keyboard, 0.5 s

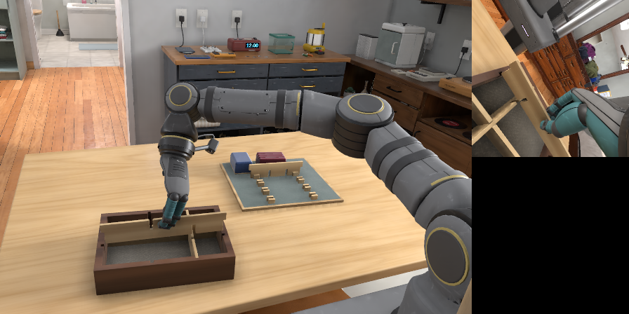R -98 410 576, -30 95 -9, 24 -1 -97, 0, tips 12 33 104, 18 46 105, 4 46 105. Base. Camera 503, 3 43 90, 100 -6 0

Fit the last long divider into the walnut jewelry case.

> a1 f3 s2 k1 j1 x1
